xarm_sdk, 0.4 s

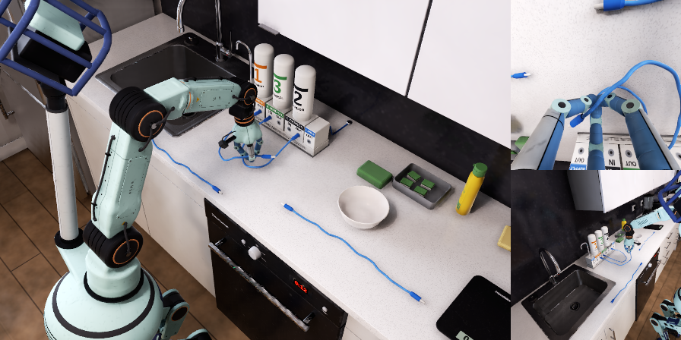R 451 57 991, 9 -7 -99, 42 91 -3, 0, tips 0 -6 145, 6 5 145, -6 4 145. Base. Camera -201 -886 2080, 41 58 -71, 81 -58 0
arm.set_servo_cartesian([451.2, 57.3, 991.3, -178.4, 6.3, 155.2])
arm.set_gripper_position(0)
arm.move_thumb(0.0, -5.8, 145.2)
arm.move_index(5.5, 4.6, 144.7)
arm.move_middle(-6.4, 4.0, 145.1)
base.move(0.0, 0.0, 0.0)

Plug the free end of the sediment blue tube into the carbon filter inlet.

arm.set_servo_cartesian([470.2, 72.1, 991.3, -177.8, 7.5, 170.8])
arm.move_thumb(0.0, -2.2, 143.5)
arm.move_index(2.5, 1.0, 142.2)
arm.move_middle(-2.3, 1.1, 142.5)
base.move(0.1, 0.0, 0.0)
